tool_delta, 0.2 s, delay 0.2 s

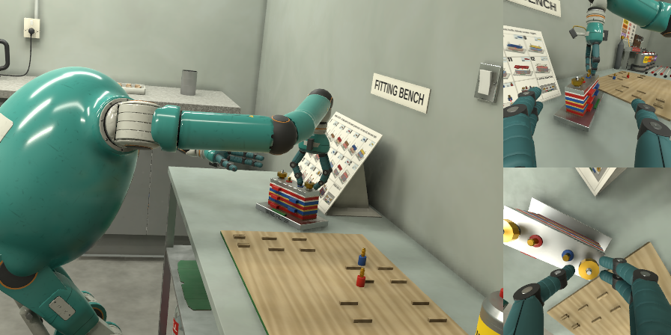R 216 453 1740, 0 100 0, 91 0 -40, 35, tips 0 -27 145, 12 25 147, -12 26 147. L 32 454 1877, 84 9 -53, -54 0 -84, 126, tips 0 75 145, 12 -74 147, -12 -74 147. Base. Camera 583, 3 24 97, 99 -11 0

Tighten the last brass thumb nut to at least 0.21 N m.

R499501500500500404501t500500500i500500500m500500500 B500500500
